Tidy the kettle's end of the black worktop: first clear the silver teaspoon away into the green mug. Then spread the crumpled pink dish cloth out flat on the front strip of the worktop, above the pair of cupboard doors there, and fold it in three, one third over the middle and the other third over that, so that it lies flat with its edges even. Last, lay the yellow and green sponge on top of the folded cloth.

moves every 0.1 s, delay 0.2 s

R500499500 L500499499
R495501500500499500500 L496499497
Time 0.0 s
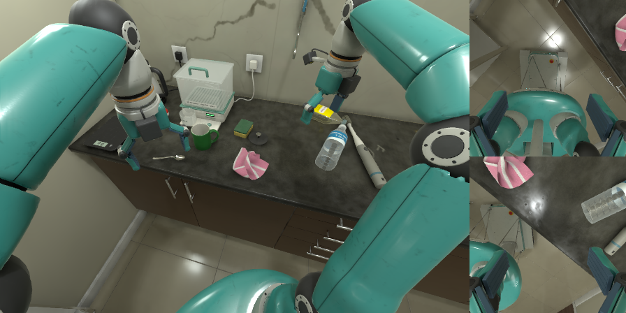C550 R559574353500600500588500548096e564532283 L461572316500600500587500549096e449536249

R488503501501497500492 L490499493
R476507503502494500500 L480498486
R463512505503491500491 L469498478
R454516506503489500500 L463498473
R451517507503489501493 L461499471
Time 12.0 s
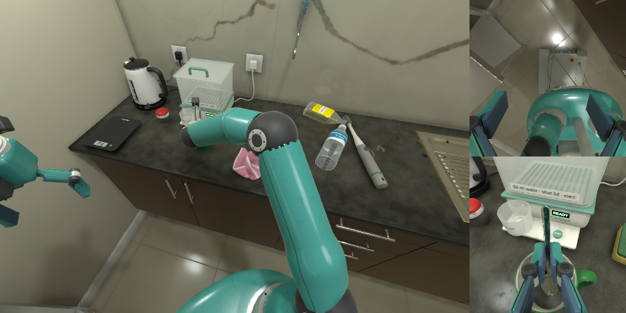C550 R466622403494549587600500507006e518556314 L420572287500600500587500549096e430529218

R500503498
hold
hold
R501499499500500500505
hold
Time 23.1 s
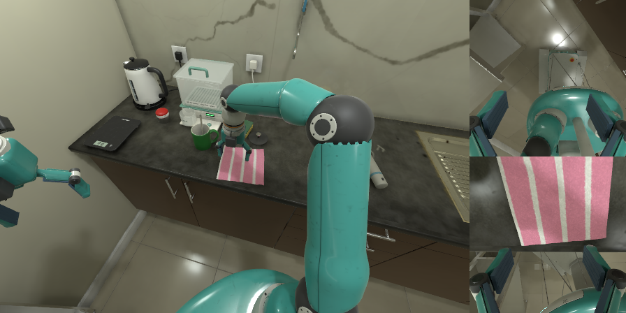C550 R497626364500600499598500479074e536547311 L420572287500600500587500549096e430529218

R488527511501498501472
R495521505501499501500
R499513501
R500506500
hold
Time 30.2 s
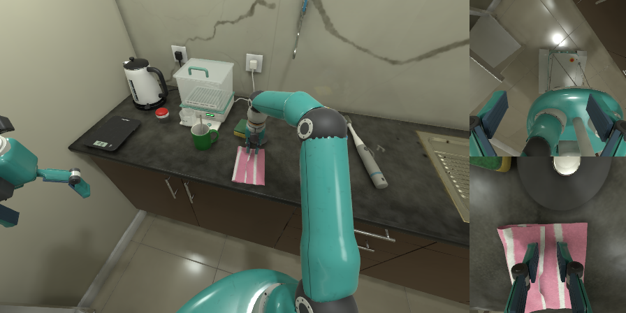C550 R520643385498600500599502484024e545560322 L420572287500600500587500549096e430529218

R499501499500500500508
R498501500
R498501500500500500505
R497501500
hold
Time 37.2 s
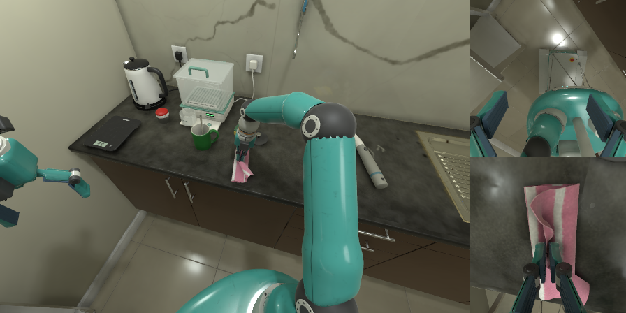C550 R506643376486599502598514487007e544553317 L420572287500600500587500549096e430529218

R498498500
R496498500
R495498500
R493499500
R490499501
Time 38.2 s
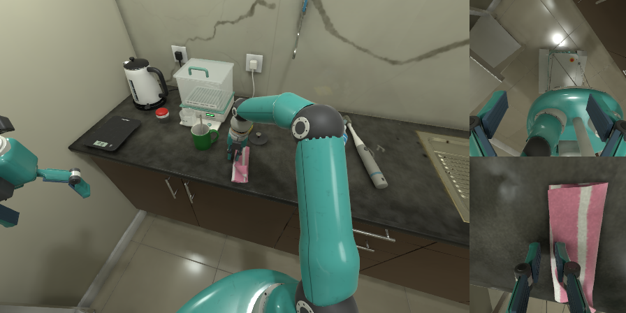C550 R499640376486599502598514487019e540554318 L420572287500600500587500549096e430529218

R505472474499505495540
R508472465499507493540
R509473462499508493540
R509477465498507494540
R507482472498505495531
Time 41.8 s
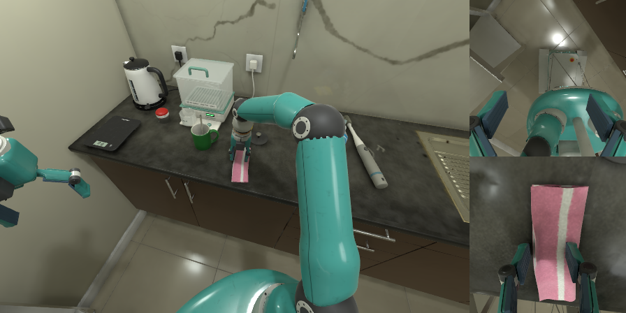C550 R505638375495600501599505489052e541552316 L420572287500600500587500549096e430529218

R496467467499508497500
R496472464499510497535
R497478470499509497500
R498485480499505498500
hold
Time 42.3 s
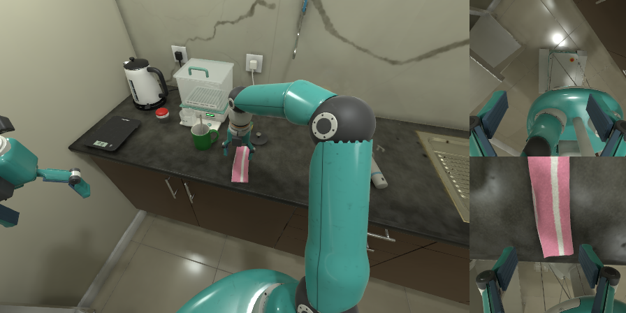C549 R503622360499600501597501474095e543541304 L420572288500600500587500549096e430529218

R500499498
hold
hold
hold
R501499508502501500500
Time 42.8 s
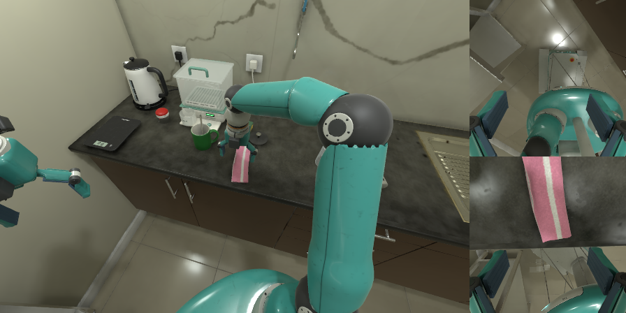C550 R503621357500600500596500473096e544540302 L420572287500600500587500549096e430529218

R503499518504502499497
R505500531506503497500
R506500542509504496494
R506500549510504496500
R507500552511504496497
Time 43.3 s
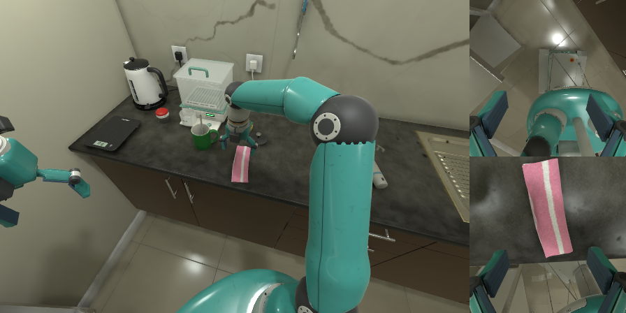C550 R505621371504600509595499469090e541544308 L420572287500600500587500549096e430529218

R507501552512504496500
R507501551512504496500
R507500552512504496500
R507500552512504496495
R507501550512504496500
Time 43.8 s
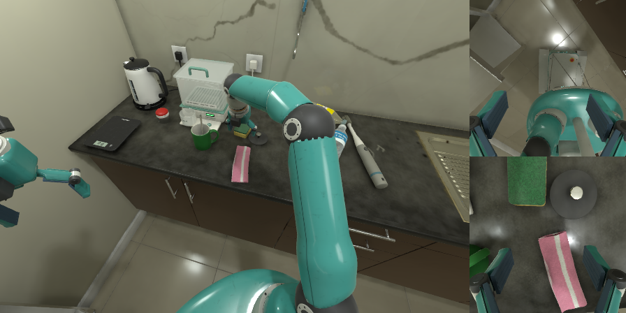C550 R509622399513595528592499461087e534557320 L420572287500600500587500549096e430529218

R506504546511504496500
R504510534508503497500
R503516522505502498500
R502515511
R501511503502500500500
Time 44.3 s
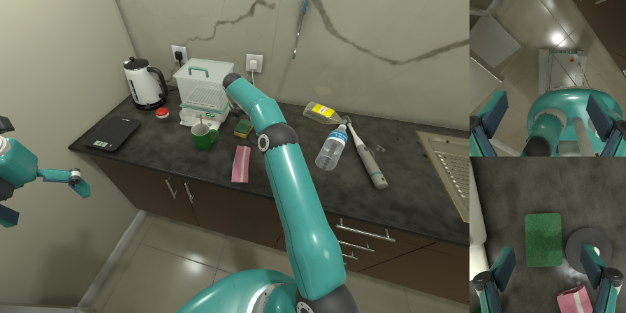C550 R512628420521589540589499455082e525577330 L420572287500600500587500549096e430529218

R500505500
hold
hold
hold
R499504500
R498511500501499500500
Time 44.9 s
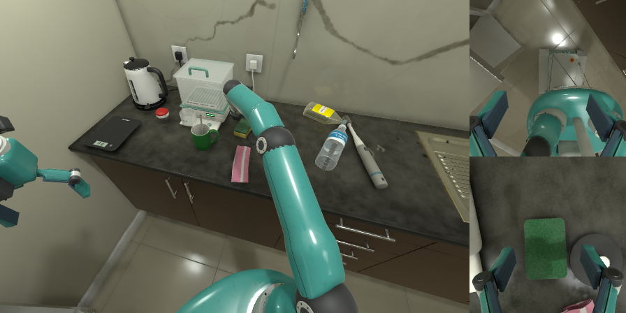C550 R512631421521588542589500455082e526578330 L420572287500600500587500549096e430529218

R499516501
R500517501500500500493
R500516500500500500500
R500511500
R500505499
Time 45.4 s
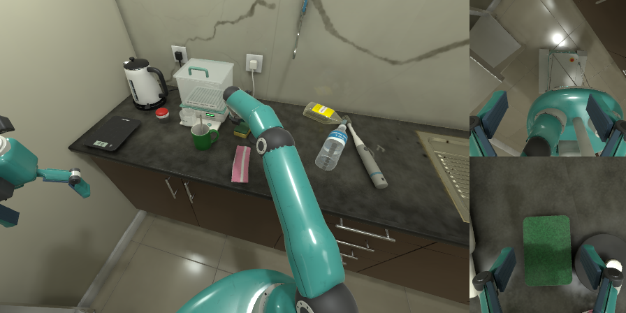C550 R511639422521588542589500455080e526580331 L420572287500600500587500549096e430529218

hold
hold
R500498500500500500484
hold
hold
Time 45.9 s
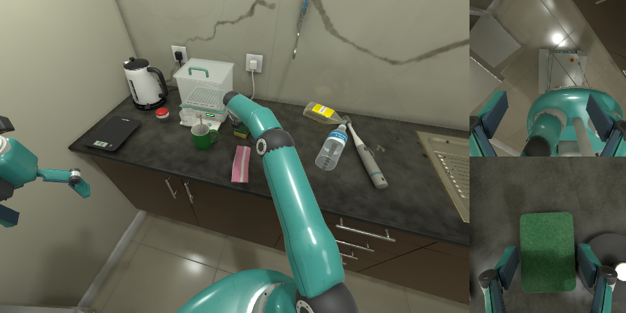C550 R511641422521588542590500455075e526581331 L420572287500600500587500549096e430529218

hold
hold
hold
hold
R501499499
R501500499500500500490
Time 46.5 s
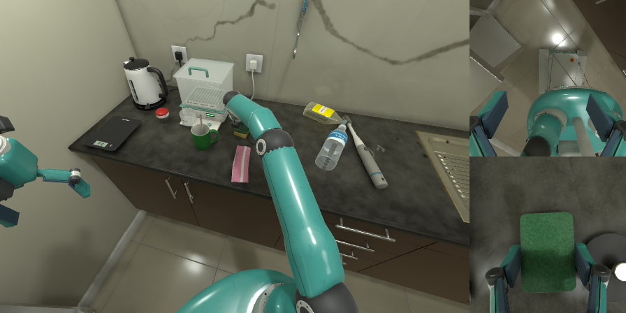C550 R511641422521588542590500455060e526581331 L420572287500600500587500549096e430529218

hold
hold
R500500500
hold
hold
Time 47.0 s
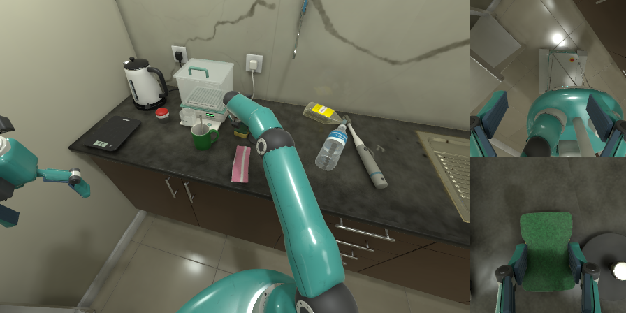C550 R511641422521588543590500455051e526580331 L420572288500600500587500549096e430529218

R501497500
R501489499
R500481499
R500479499
R500483500
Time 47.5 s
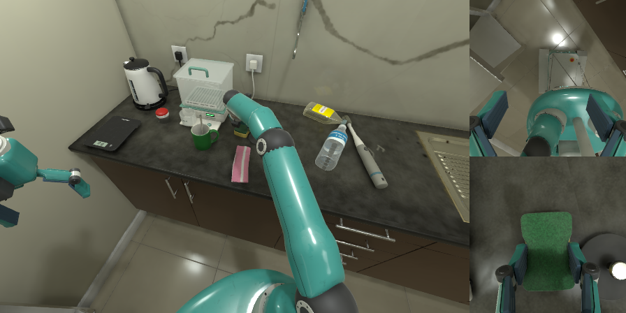C550 R511638422521588542590500455051e526579330 L420572287500600500587500549096e430529218

R501490500
R500496500500500500497
R500498499500500500496
R500499499500500500508
hold
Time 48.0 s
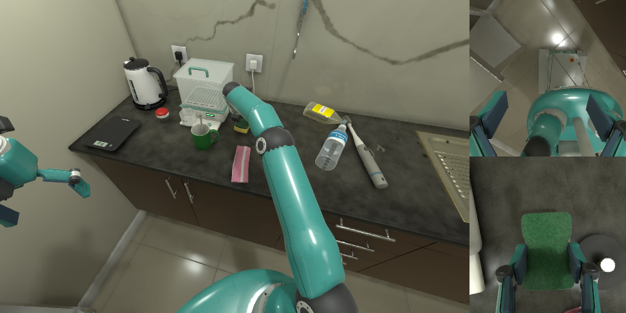C550 R511633422521588542590500455048e526578330 L420572287500600500587500549096e430529218

hold
hold
R500495491
R499492481500499500500
R498490470500497500500
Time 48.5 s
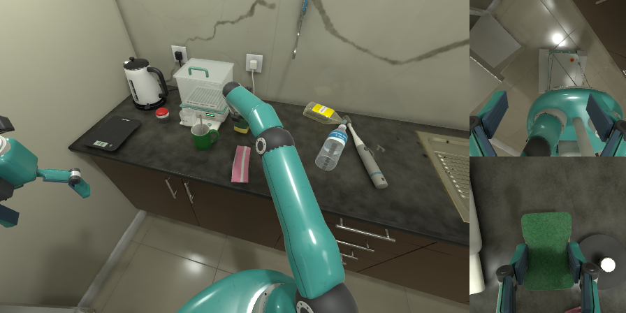C550 R511633421521588542589500455050e527576329 L420572287500600500587500549096e430529218

R498492461500495500500
R498495455500493500500
R498498451499490500500
R498500449499489500500
R497500449499490500500
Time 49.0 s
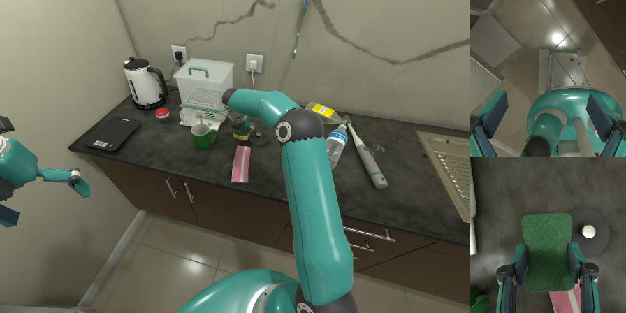C550 R510630402517588545593500464050e537552316 L420572287500600500587500549096e430529218

R497501450499490500500
R497502452498490500500
R498506463498492500500
R499512477499495500500
R499516489
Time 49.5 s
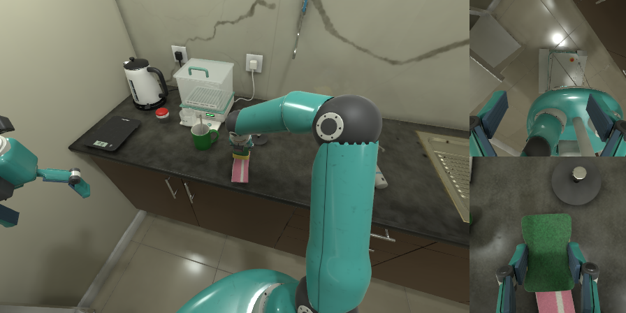C550 R508631375508588547599500483050e545540303 L420572288500600500587500549096e430529218

R500516497
R501512499
R501507500
hold
R500500500
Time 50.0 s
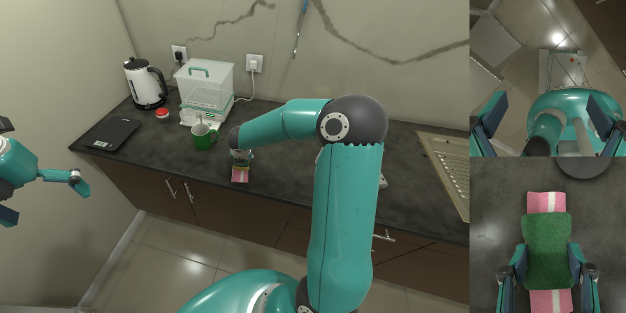C550 R508638371506588546599500486050e544541305 L420572287500600500587500549096e430529218

hold
R500499499
R500499499500500499508
hold
R500499500500500500526
hold
